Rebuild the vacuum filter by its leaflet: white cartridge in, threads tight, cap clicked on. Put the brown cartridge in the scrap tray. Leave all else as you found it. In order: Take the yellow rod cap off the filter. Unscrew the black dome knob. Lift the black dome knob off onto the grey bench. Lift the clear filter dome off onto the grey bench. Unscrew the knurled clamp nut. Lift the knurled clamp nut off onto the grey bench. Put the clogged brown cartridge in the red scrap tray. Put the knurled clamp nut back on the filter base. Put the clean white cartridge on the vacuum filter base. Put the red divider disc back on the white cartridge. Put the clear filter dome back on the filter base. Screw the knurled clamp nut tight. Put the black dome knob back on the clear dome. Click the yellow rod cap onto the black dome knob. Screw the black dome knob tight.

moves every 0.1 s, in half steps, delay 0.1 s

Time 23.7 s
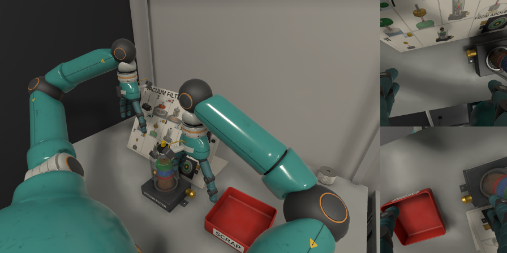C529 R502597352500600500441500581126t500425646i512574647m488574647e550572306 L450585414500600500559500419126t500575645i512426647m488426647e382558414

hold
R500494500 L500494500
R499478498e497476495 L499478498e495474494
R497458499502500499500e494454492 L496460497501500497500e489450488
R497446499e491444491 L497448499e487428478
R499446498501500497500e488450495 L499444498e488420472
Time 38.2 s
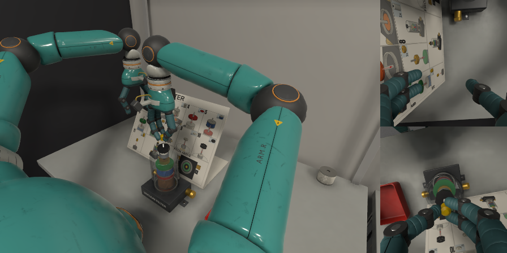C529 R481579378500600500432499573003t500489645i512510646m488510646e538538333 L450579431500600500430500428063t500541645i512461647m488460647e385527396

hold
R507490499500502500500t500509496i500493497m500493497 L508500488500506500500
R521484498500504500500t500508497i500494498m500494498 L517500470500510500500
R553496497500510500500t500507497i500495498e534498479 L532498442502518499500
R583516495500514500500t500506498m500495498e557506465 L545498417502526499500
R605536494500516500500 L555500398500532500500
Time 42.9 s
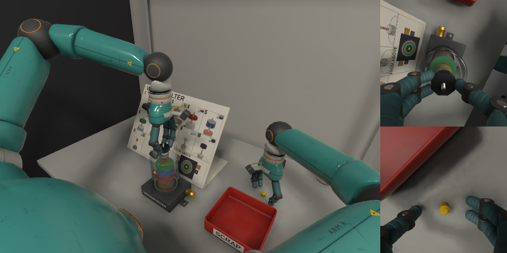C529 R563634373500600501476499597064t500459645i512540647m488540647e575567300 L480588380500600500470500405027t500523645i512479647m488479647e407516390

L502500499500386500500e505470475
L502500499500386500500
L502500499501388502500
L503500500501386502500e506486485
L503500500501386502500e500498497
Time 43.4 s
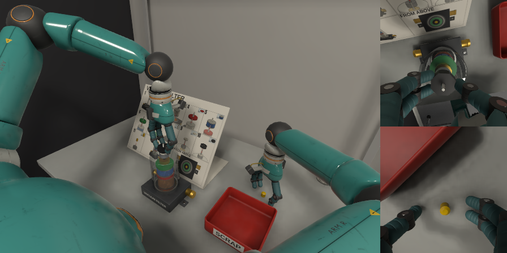C529 R563634373500600501476499597064t500459645i512540647m488540647e575567300 L480588380500600499560500420027t500523645i512479647m488479647e409508384

L503500500500386500500e498502501
R500498500 L503500500502386499500e499498498
L503500500503388500500e500500500
L501500502501388502500e501502502
L501500502500386500500e502500499
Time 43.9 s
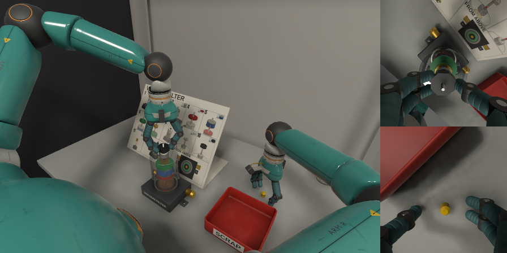C529 R563634373500600501476499597064t500459645i512540647m488540647e575567300 L480588380501600500597499524027t500523645i512479647m488479647e408508383

L501500502500386500500e502500499
L501500502501386502500e501502502
L501500502501386502500e503500500
L501500502501388502500e502498499
L501500502501388502500e500502503
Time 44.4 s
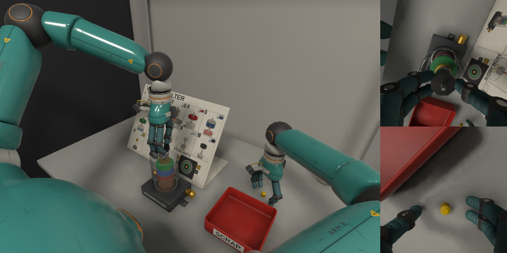C529 R563633373500600501476499597064t500459645i512540647m488540647e575567300 L480588380500600501525499597027t500523645i512479647m488479647e409508383

L501500502500386500500e500504503
L500500503500386500500e500498497
L498500501501386502500
L500500500501394502500
L500500500501434502500
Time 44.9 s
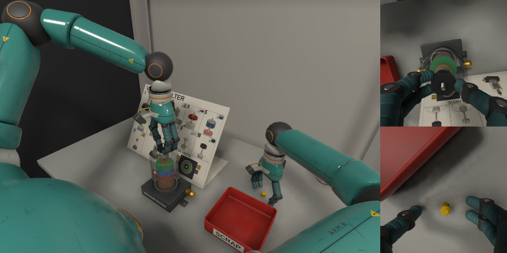C529 R563634373500600501476499597064t500459645i512540647m488540647e575567300 L480587380500600500436500577027t500523645i512479647m488479647e409506381

L500500503500476500500
L500500503500496500500
hold
R500498500t500496500i500504500m500504500 Lt500484495i500513496m500513496
R500486500t500487500i500512500m500512500 L500500500500502500500t500495499i500505499m500505499
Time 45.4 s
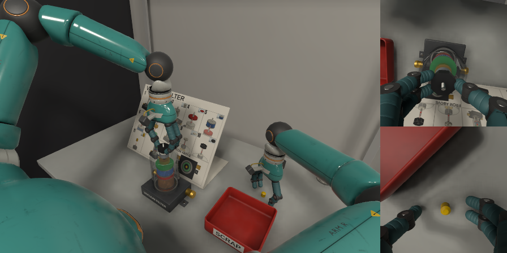C529 R563634373500600501476499597064t500459645i512540647m488540647e575567300 L480587380500600500416500554027t500523645i512479647m488479647e410504379

R500466500500502500500t500479500i500520500m500520500 L500500500500506500500t500501500i500499500m500499500e495510512
R498434501502510506500t500474500i500523500m500526500 L500500503500518500500t500502500i500498500m500498500e494520524
R498406501505518512500t500476499i500524499m500520500 L500502503500532500500t500503500i500497500m500497500
R493386501507526515500t500484499m500515499 L500500500500564500500t500504500i500496500m500496500
R487378500509530516500m500508499e501452483 L502500499499594498500t500505500i500494500m500493500
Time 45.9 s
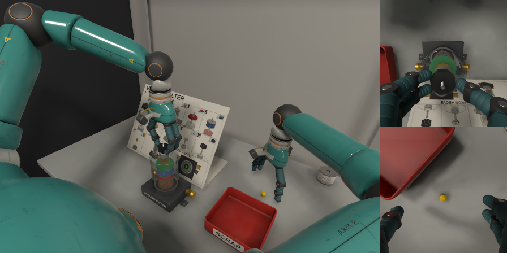C529 R562617373495600504485495599123t500429646i512569647m488568647e575561298 L480587380500600501428499569033t500526645i512475647m488476647e409507382

R480372501507530518500i500503500e497448490 L500500500499608498500t500503500m500495500
R471372503506530519500e493454495 L498500501500610500500t500502500i500497500
R465376506504530520500t500501500e488452502 L500500500500610500500
R460378505504530520500 L503502500499612498500
R451380507504530520500 L503500500499612498500
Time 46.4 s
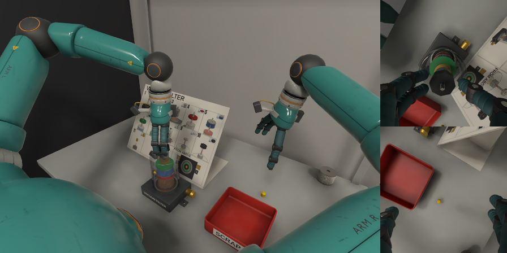C529 R555582374480597514515489598126t500425645i512574646m488574646e574548295 L480587380500600501520499598043t500530645i512470647m488470647e407515389

R444394508502528521500 L500500500500610500500e499524517
R440420509501524520500 L502500499500610500500
R438456508501520517500 L502500499499612498500
R446508507500518516500 L502500499499610498500e497524515
R458554507500518516500 L499500498500610500500
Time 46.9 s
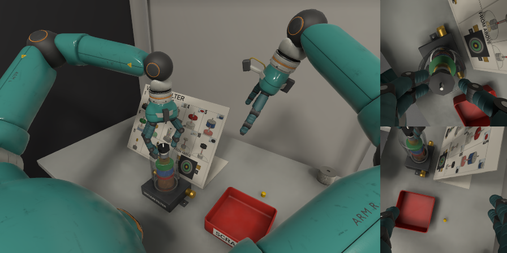C529 R539561377468592522539492592126t500425645i512574646m488574646e570540298 L480588380501600500595499532043t500530645i512470647m488470647e407522394

R474586504500520518500e524540472 L502500499500610500500
R487594500500520518500e524540466 L502500499500610500500
R494576500500514516500 L502500499499610498500
R499550498501510510500 L499502498499612498500e503522510
R500522500 L497498500500612500500
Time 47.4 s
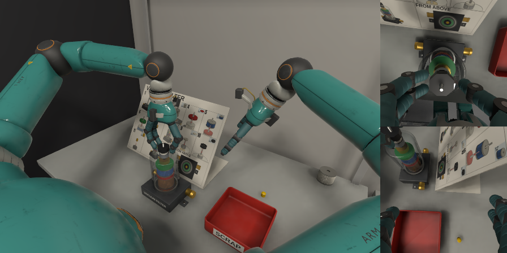C529 R533582377459587527554499584126t500425645i512574646m488574646e575549292 L480588380500600499576499435043t500530645i512470647m488470647e408529398

L499498498500612500500
L500500500499612498500e501516507
L498502501499610498500
L498500501500610500500e500512506
L500500500500610500500
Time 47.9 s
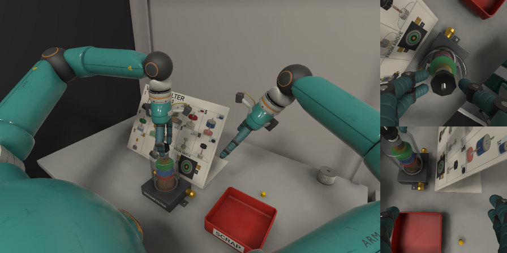C529 R533584378459587528556499583126t500425645i512574646m488574646e576551291 L480588380500600499481499402043t500530645i512470647m488470647e408534400

L500500500500610500500
L498500501500610500500e505518506
L498500501499612498500
L500500500499604498500
L500500500500564500500
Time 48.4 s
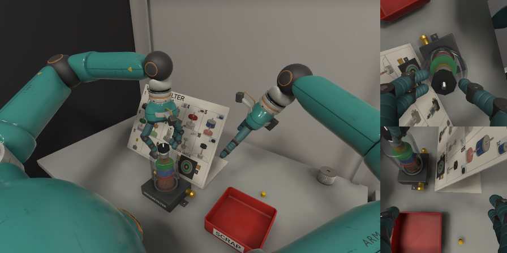C529 R533583378459587528556499583126t500425645i512574646m488574646e576551291 L480588380500600500406500466043t500530645i512470647m488470647e409539402

L500500500500524500500
hold
hold
L500500500500498500500t500496500i500505499m500505499
Lt500495500i500506499m500506499
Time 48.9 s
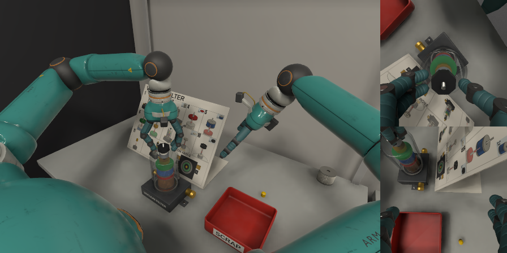C529 R533583378459587528555499583126t500425645i512574646m488574646e576551291 L479587380500600500401500485043t500530645i512470647m488470647e410541403

L500500500500498500500t500495500m500506500
Lt500495500i500505500m500505500
L500500500500496500500t500495500i500504500m500504500
L500500500500494500500t500501500i500504500m500505500
L500500500500488500500t500496498i500502499m500503499
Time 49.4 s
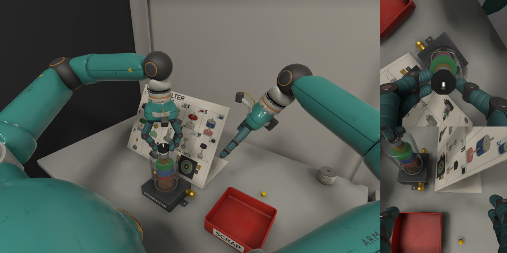C529 R533583378459587528555499583126t500425645i512574646m488574646e576551291 L479587380500600500402500482031t500525646i512477647m488477647e410541403

L500500500500476500500t500487495i500508497m500509497
L500500500501440502500t500479492i500514495m500514495e498482494
L502500499501406502500t500478492i500515495m500515495
L502498499500392500500i500515495
L502498499500390500500m500515495e495478494
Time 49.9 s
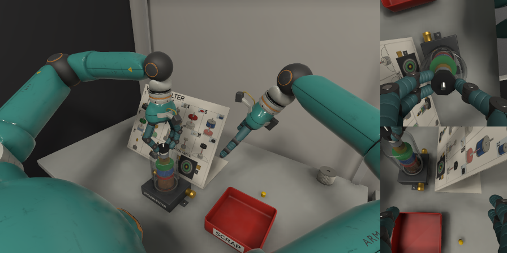C529 R533583378459587528555499583126t500425645i512574646m488574646e576551291 L479588380499600500425499434027t500523645i512478646m488479646e409538402

L503500500500390500500
L503500500500388500500i500515495e495474488
L503498500500388500500
L503498500501388502500
L503500500501388502500
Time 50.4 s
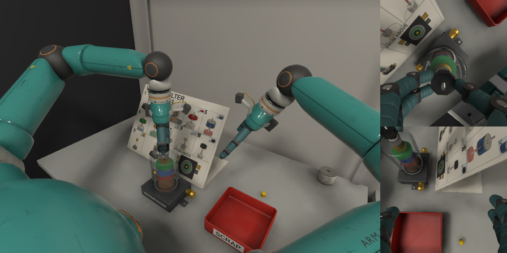C529 R533584377459587528555499583126t500425645i512574646m488574646e576551291 L480587380500600499518499402027t500523645i512478646m488479646e408532399

L503500500500388500500e498476488
L503500500500388500500
L504500502500388500500e498472486
L504500502501388502500
L501500502501390502500
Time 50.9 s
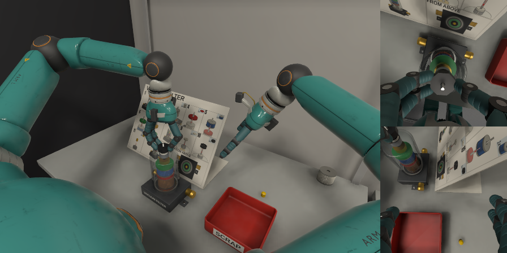C529 R533583378459587528555499583126t500425645i512574646m488574646e576551291 L480587380500600500594500467027t500522645i512478646m488478646e407526396

L501500502500390500500e500476484
L501500502500388500500
L501500502501388502500
L501500502501388502500e503474482
L501500502501388502500
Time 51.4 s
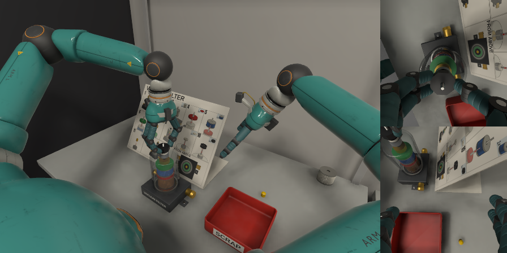C529 R533583378459587528555499583126t500425645i512574646m488574646e576551291 L480587380500600500576500565027t500522645i512478646m488478646e407519392

L500500500501390502500
L500500500501390502500e503470476
L500500500500388500500
L500500500500388500500
L500500500501388502500e502486487
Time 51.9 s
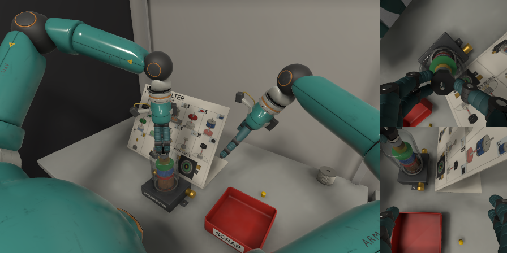C529 R533583377459587528555499583126t500425645i512574646m488574646e576551291 L480587380500600500482500598027t500522645i512478646m488478646e408512387

L500500500501388502500
L500502500501396502500
L500502500501434502500
hold
hold
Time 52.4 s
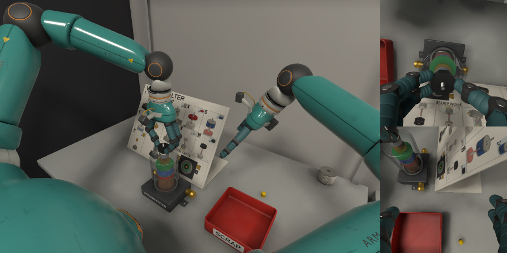C529 R533583377459587528555499583126t500425645i512574646m488574646e576551291 L479587380500600501417499556027t500522645i512478646m488478646e409507382

L500500500500500500500
hold
Lt500485495i500512496m500512496
L500502500500502500500t500495499i500504499m500504499
L500502500500506500500t500501500i500499500m500499500
L501502502500518500500t500502500i500498500m500498500
L501502502500534500500t500503500i500497500m500497500
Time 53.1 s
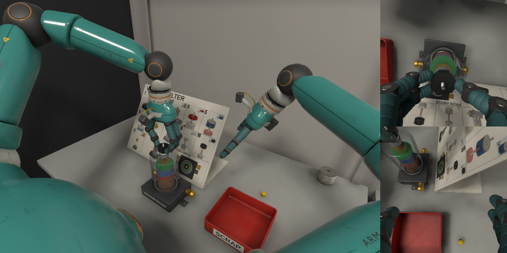C529 R533583377459587528555499583126t500425645i512574646m488574646e576551291 L480587380500600500417500556029t500524645i512477646m488478646e408507382

L500500500500564500500t500503500i500496500m500496500
L500500500500594500500t500505500i500495500m500494500
L501500502499608498500
L501500502499612498500i500498500m500497500e495526522
L500500500500612500500
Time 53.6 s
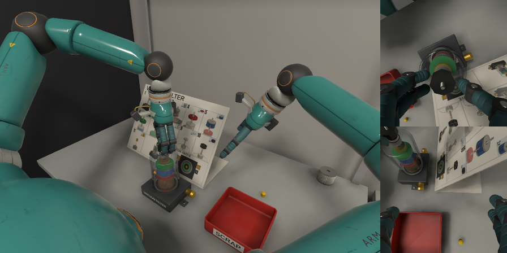C529 R533583378459587528556499583126t500425645i512574646m488574646e576551291 L480587380500600501469500595040t500529645i512471646m488472646e407513388

L502500499500610500500
L502500499500610500500
L502500499499610498500e499524517
L500500500499612498500
L500500500500612500500
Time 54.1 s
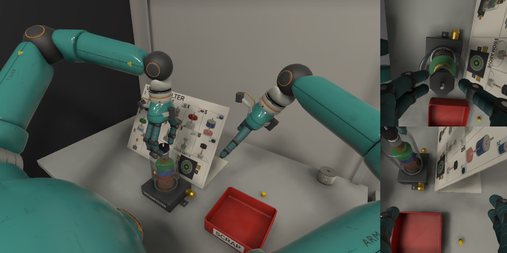C529 R533583378459587528556499583126t500425645i512574646m488574646e576551291 L480587380501600500567499574042t500530645i512471646m488471646e407520393

L502500499500612500500e503522513
L502500499500610500500
L500500500500612500500
L499500498499612498500e502522512
L499500498499612498500
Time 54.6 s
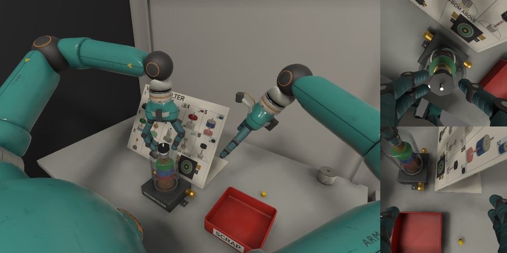C529 R533584378459587528555499583126t500425645i512574646m488574646e576551291 L480587380500600500599500490042t500530645i512471646m488471646e407527397

L499500498500612500500
L500502500500610500500e505520509
L500500500500610500500
L500500500499612498500
L499500498499612498500
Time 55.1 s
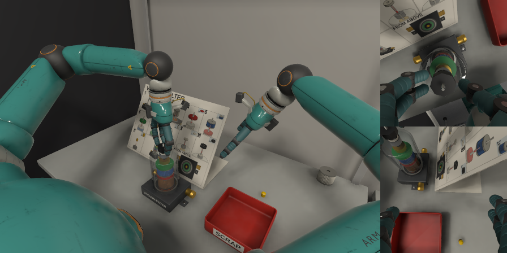C529 R533584378459587528556499583126t500425645i512574646m488574646e576551291 L480587380500600500531500405042t500530645i512471646m488471646e408532400

L498500501500610500500e504518507
L498500501500610500500
L500500500500610500500
L500502500500612500500e505518506
L500500500500612500500
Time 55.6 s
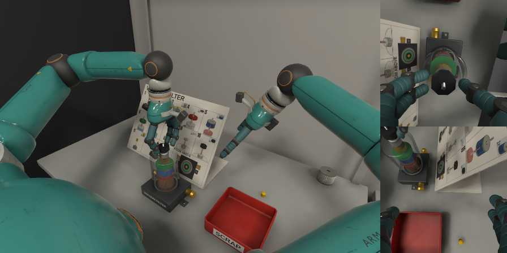C529 R533583377459587528556499583126t500425645i512574646m488574646e576551291 L480587380500600500434500425042t500530645i512471646m488471646e409539402

L498500501500604500500
L498500501500564500500
L500500500500522500500
hold
hold
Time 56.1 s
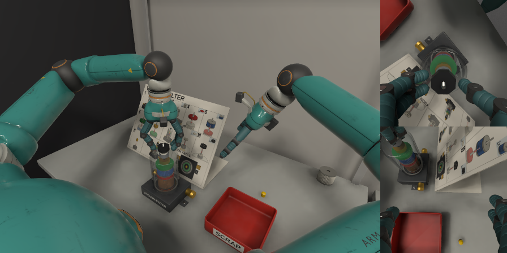C529 R533583378459587528555499583126t500425645i512574646m488574646e576551291 L479587380500600500401500486042t500530645i512471646m488471646e410543403

Lt500496500i500503500m500504500
Lt500495500i500504500m500505500
L500500500500498500500
Lt500495500i500504500m500505500
L500500500500496500500t500495500i500504500m500505500
L500500500500494500500t500501500i500504500
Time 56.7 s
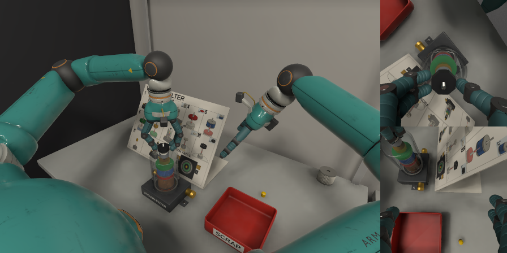C529 R533583378459587528555499583126t500425645i512574646m488574646e576551291 L479587380499600500401500486033t500526645i512475646m488476646e410543403

L501500502500488500500t500501500i500504500m500499500
L500500500500476500500t500495498i500502499m500503499
L500500500500442500500t500485495i500507498m500509497e498482494
L500500500500406500500t500482494i500509497m500512496
L502500499500390500500i500510497
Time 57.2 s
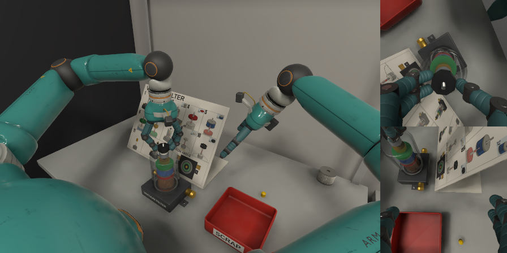C529 R533583378459587528555499583126t500425645i512574646m488574646e576551291 L479587380499600500407499462029t500524645i512477646m488478646e410541403

L503500500500388500500t500482494i500512497m500511497
L503500500500390500500t500481493i500513496m500513496e496476493
L503500500500388500500t500479492i500515495m500514495
L503500500500388500500
L503500500500388500500e497476490
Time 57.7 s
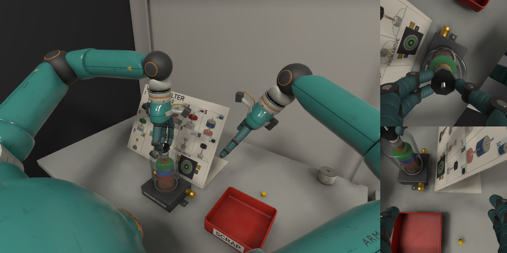C529 R533583378459587528555499583126t500425645i512574646m488574646e576550291 L479587380500600500475500403027t500523645i512478646m488479646e408535401

L503500500500388500500
L503500500501388502500
L504500502501388502500e500474487
L504500502500388500500
L503500503500388500500
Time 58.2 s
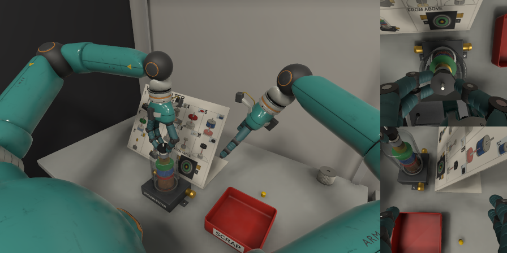C529 R533583378459587528555499583126t500425645i512574646m488574646e576551291 L480587380500600500579500438027t500523645i512477646m488479646e408529398

L503500503500388500500
L501500502501388502500e496472485
L501500502501388502500
L501500502501388502500
L500500503500388500500e499474483
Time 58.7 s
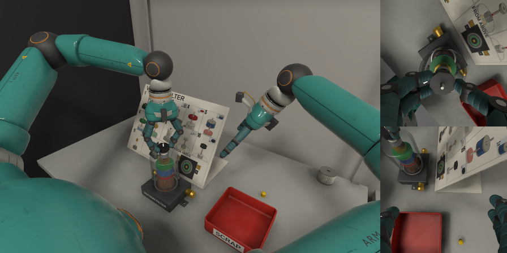C529 R533583377459587528555499583126t500425645i512574646m488574646e576551291 L480587380500600500593500538027t500522645i512477646m488478646e407523395

L500500503500388500500
L500500500501388502500
L500500500501388502500
L500500500501388502500e502470477
L500500500501388502500
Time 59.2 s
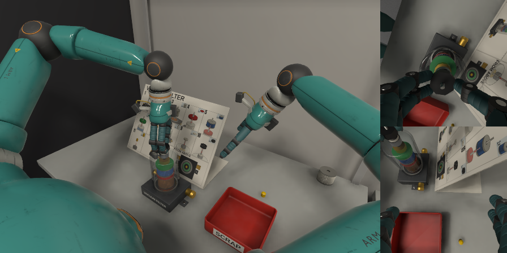C529 R533583378459587528555499583126t500425645i512574646m488574646e576551291 L480587380500600500514500599027t500522645i512477646m488479646e407516390

L500500500501388502500
L500502500500388500500
L500502500500396500500
L500500500500434500500e504480480
hold
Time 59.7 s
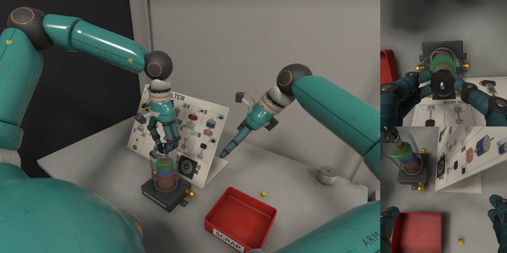C529 R533583378459587528555499583126t500425645i512574646m488574646e576551291 L479587380500600500422500563027t500522645i512477646m488479646e408509384

hold
hold
Lt500490497i500509498m500508498
L502502499501506502500t500501500i500501500m500501500
L502502499500518500500t500502500i500499500m500499500
L500502500500532500500t500502500i500497500m500497500
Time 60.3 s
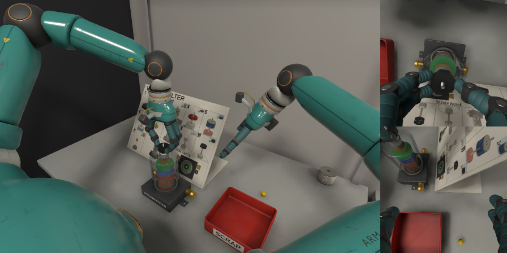C529 R533583378459587528555499583126t500425645i512574646m488574646e576551291 L480587380500600500417500556028t500523645i512477646m488479646e409508383

L500502500500566500500t500502500i500496500m500495500
L500500500500598500500t500504500i500495500m500494500
L501500502499612498500t500505500m500494500
L501500502499616498500t500505500m500496500e495526522
L501500502499614498500t500502500
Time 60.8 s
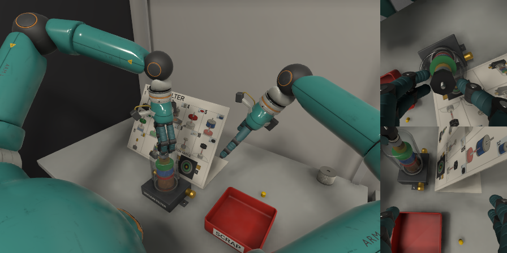C529 R533583378459587528555499583126t500425645i512574646m488574646e576551291 L480587380500600500471500596039t500529645i512472646m488473646e408513388

L502498499500614500500
L502500499500616500500
L502500499499616498500e500524516
L500500500499616498500
L502500499499614498500
